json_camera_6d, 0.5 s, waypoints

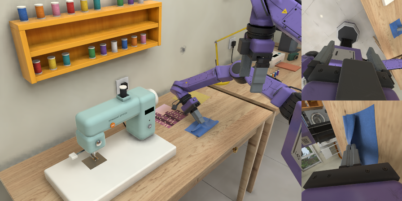R 260 108 1364, 53 82 -22, -41 48 78, 2. L 279 -58 740, -1 87 49, 2 -49 87, 94. Camera 1556, 0 -87 -49
{"right": {"position": [0.260, 0.108, 1.364], "rotation": [-0.743, 0.324, -0.585, -0.406, 0.477, 0.779], "gripper": 0.002}, "left": {"position": [0.279, -0.058, 0.740], "rotation": [-1.000, -0.015, 0.014, 0.019, -0.490, 0.871], "gripper": 0.094}}

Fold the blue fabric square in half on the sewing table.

{"right": {"position": [0.250, 0.103, 1.373], "rotation": [-0.743, 0.328, -0.584, -0.418, 0.455, 0.787], "gripper": 0.003}, "left": {"position": [0.279, -0.058, 0.740], "rotation": [-1.000, -0.014, 0.014, 0.019, -0.490, 0.871], "gripper": 0.094}}
